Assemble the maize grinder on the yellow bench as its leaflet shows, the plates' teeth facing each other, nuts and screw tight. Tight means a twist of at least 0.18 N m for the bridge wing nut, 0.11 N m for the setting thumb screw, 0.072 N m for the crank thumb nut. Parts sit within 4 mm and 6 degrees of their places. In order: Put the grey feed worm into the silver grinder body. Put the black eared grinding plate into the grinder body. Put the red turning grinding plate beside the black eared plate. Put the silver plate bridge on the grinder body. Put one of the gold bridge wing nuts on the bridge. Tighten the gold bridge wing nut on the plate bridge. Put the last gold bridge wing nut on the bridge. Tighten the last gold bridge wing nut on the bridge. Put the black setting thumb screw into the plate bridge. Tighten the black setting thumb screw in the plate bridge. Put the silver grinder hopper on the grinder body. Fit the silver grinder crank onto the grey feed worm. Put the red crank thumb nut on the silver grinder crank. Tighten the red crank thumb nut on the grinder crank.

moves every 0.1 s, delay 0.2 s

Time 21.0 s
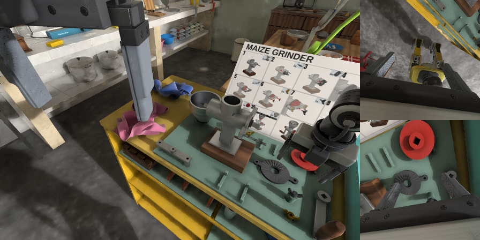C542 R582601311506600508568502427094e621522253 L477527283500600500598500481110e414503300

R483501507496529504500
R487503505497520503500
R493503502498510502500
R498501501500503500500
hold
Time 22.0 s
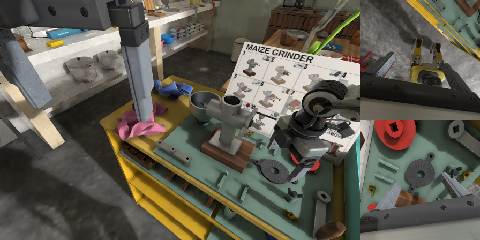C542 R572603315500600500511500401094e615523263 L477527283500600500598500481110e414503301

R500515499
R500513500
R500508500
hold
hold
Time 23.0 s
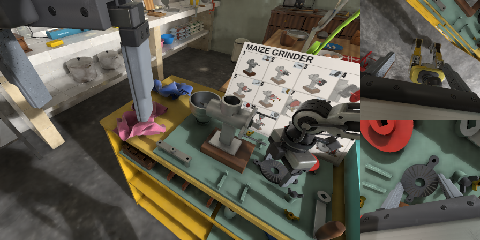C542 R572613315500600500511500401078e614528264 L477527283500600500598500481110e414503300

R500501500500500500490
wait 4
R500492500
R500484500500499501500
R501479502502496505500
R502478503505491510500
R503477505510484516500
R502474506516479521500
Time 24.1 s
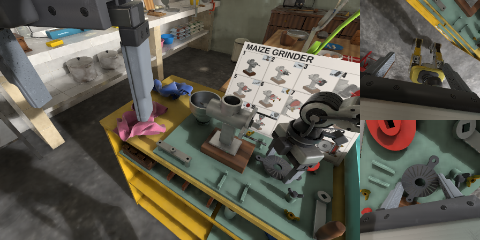C542 R572608315497600501514501401078e615526262 L477527283500600500598500481110e414503300

R500474505522476522500
R499474505527475521500
R497476505531476518500
R496479503532479514500
R495482501531482511500
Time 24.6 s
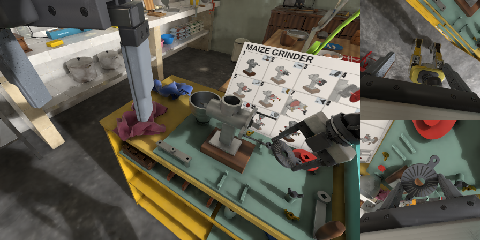C542 R572594318455585527544547424077e626530242 L477527283500600500598500481110e414503300

R494483500530484509500
R494485499528487506500
R495487499527489505500
R494488499526491504500
R494489499525492504500
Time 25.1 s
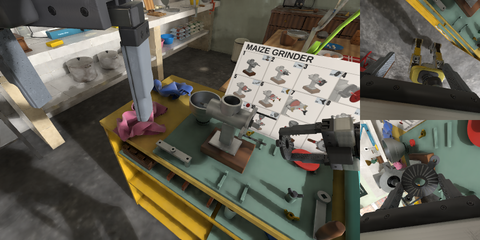C542 R569585318431554548549584475077e629535226 L477527283500600500598500481110e414503300

R494489498524493503500
R495489498525494503500
R493489498526495503500
R492490499527495503500
R492491500526497502500e498512503
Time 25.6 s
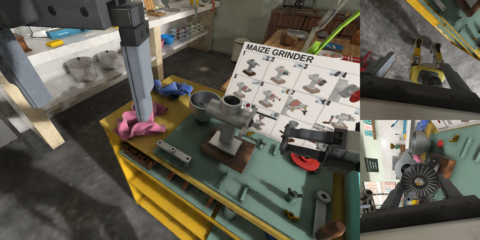C542 R566579318422525557544587522077e629540221 L477527283500600500598500481110e414503300

R493492501522498502500
R491494504515499502500
R490498506
R493499504502500501500
R497499502501500500500
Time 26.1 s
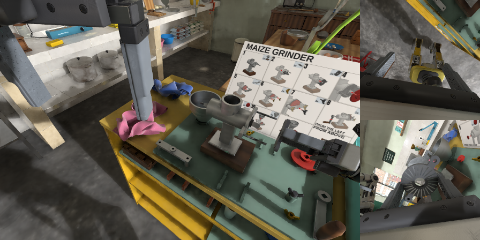C542 R562575319419500558539575554077e628546223 L477527283500600500598500481110e414503300

hold
hold
R498500501502500499500
R495500503504500498500
R494500504
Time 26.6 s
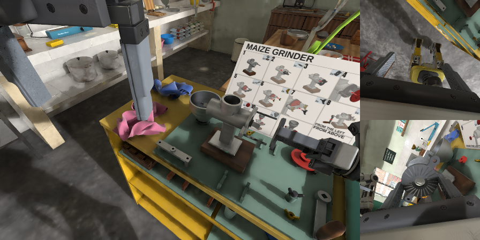C542 R561575319419500558539574555077e627548224 L477527283500600500598500481110e414503300

R495500504
R495499503
R496499503
R497499502
hold
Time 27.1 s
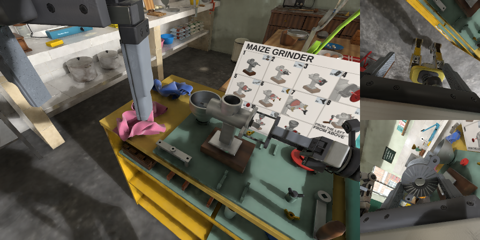C542 R558575321419499558540572557077e627550226 L477527283500600500598500481110e414503300

hold
hold
R493499504
R487499509
R484499512
R485500511
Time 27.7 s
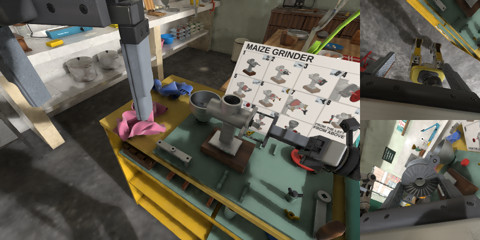C542 R556575322419500558541572557077e626551228 L477527283500600500598500481110e414503300

R486500509
R488500508
R491500506
R493500505
hold
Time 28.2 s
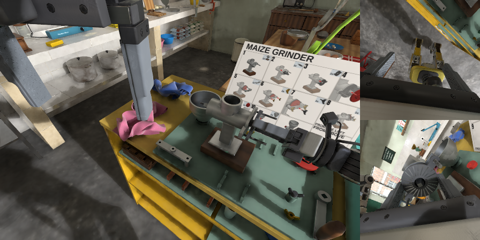C542 R549575328419499558540572557077e624555234 L477527283500600500598500481110e414503300

R497500502
hold
hold
R497501502500500500517
hold
hold
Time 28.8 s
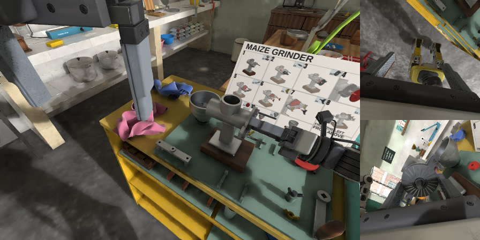C542 R547576329419499558540572557077e623555235 L477527283500600500598500481110e414503301

hold
R501500499
hold
hold
hold
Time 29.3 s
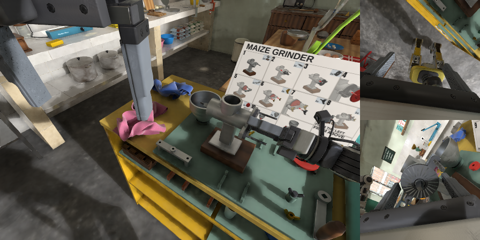C542 R547576329419499558540571557094e623556236 L477527283500600500598500481110e414503300

R511500492500500500490
R522501485500500500473
R523502486499500497500
R520504491497499494485
R524507495494498490500
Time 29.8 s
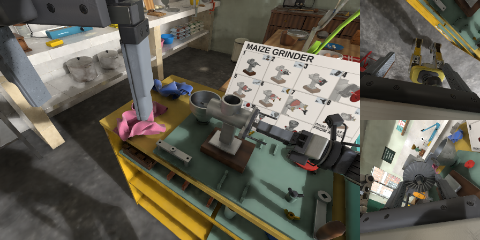C542 R553576325419500558541571557067e625554232 L477527283500600500598500481110e414503301

R533511496491497485496
R544515495488495479500
R553519495485494474500
R557521496483494468500
R556521498482494463500
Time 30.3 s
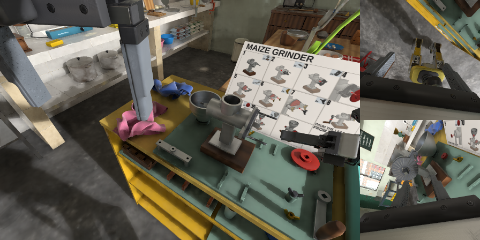C542 R570581322420531551557566549048e628542227 L477527283500600500598500481110e414503300

R549519501481494460500e497482526
R541516503480495459500e494481534
R528514505480497459500
R515514506480498461500
R506515505484499467500
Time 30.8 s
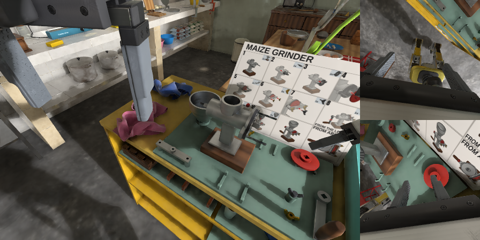C542 R597592322459588523587530539048e628533236 L477527283500600500598500481110e414503300

R501516503488499476500
R499511501493499487500
R498504500
hold
hold
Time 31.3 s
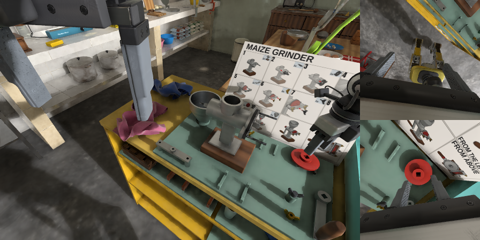C542 R599598323500600502593499536048e620528255 L477527283500600500598500481110e414503300

hold
hold
R499501500
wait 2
R499500500
hold
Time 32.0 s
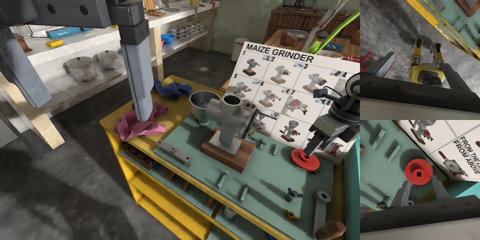C542 R599598323501600501593499537048e620528255 L477527283500600500598500481110e414503300

hold
R499509501499498500500
R498518501498497501500
R499520501
R499516500500498500500
R500514500
R500514500
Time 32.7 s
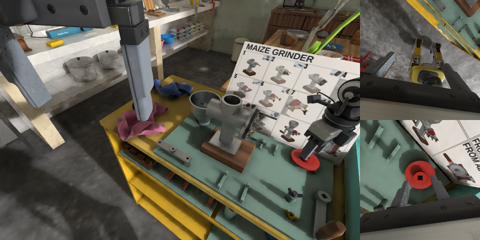C542 R598604324500600499592501539048e619531257 L477527283500600500598500481110e414503300

hold
R500503500
hold
R500500500500500500460
R500500500500500500460
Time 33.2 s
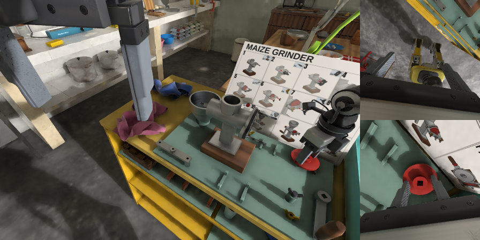C542 R598609324500600500591500540048e618533258 L477527283500600500598500481110e414503300

R500500500500500500461
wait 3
R499492500
R499485501500500501500
R498483501503498504500
R497485499507495509500
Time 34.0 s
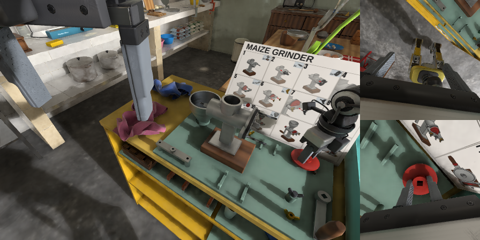C542 R598609323500600500591500540031e618533258 L477527283500600500598500481110e414503300

R493485494511490516500
R488482490515486522500
R480478487519485528500
R472474486521485533500
R467471488524489536500
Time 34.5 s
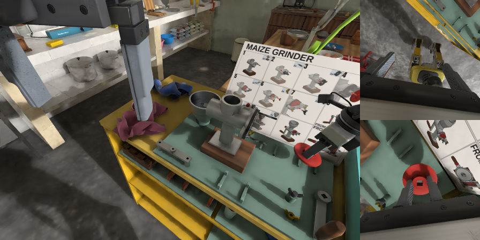C542 R595600322477597513584512553031e625533246 L477527283500600500598500481110e414503300

R464470491525494536500
R463471495525499534500
R462472499524502531500
R464476504522505527500e499511494
R466481507520506523500e498514500
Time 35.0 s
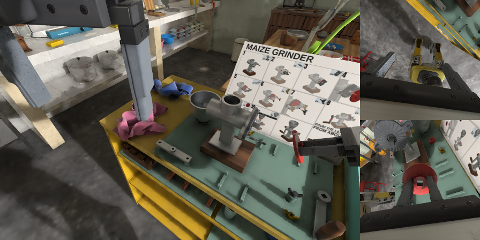C542 R579587316428559537561527574031e629537225 L477527283500600500598500481110e414503300

R470486510516505518500
R474490512513504514500
R478494512509502509500
R483497510505501505500
R491498506
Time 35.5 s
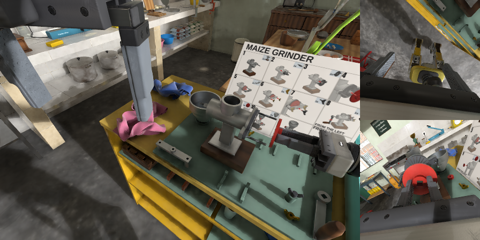C542 R562577320418508556557524579031e628546226 L477527283500600500598500481110e414503300

hold
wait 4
R500499499
hold
R500499500
hold
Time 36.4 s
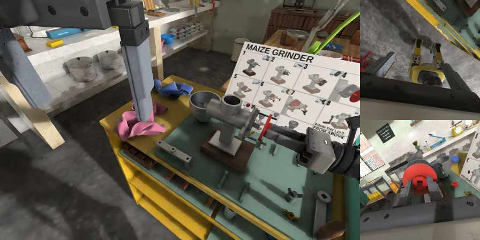C542 R556576323418499558556523579031e626550229 L477527283500600500598500481110e414503300

R500499500
hold
R497499501
R495500503499500500500
R494500504
R494499503
R495499503
R496498503
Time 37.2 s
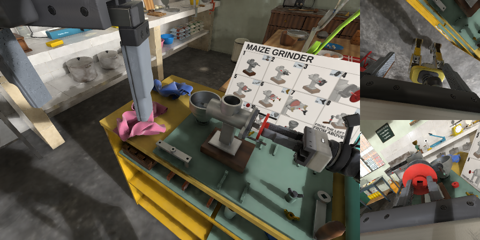C542 R554576324418500558556524579031e626551230 L477527283500600500598500481110e414503300

hold
R499499501
R499499500
hold
hold
R497499502
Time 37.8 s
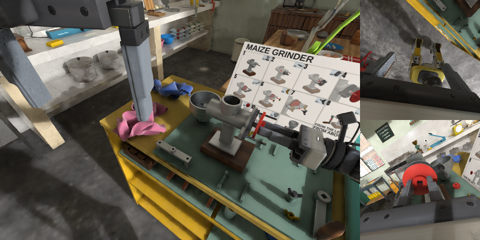C542 R553576325418500558556524579031e625551231 L477527283500600500598500481110e414503300

R495498503
R494498504
R494499504
hold
hold
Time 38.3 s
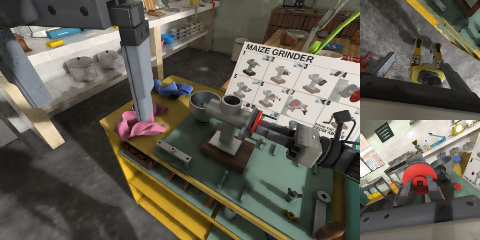C542 R551575327418500558556524579031e625552233 L477527283500600500598500481110e414503300

hold
R499499500500500500517
hold
hold
hold
hold
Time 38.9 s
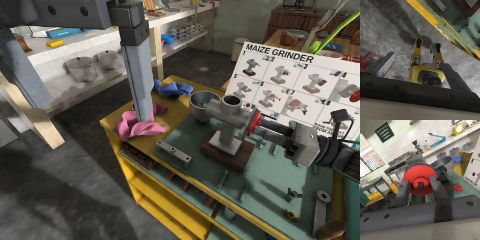C542 R550575327418500558556523579048e625552233 L477527283500600500598500481110e414503301

hold
R509501494
R518501488500500500497
R518499488
R511497492499499499500
R505493495499499498500
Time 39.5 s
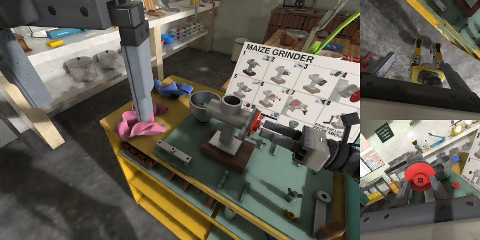C542 R555575324419500558557523579045e626551230 L477527283500600500598500481110e414503301

R501488497499499497497
R497478499498499495500
R492468500498498493500
R486461501498497492500
R480459501497497490500e502471511
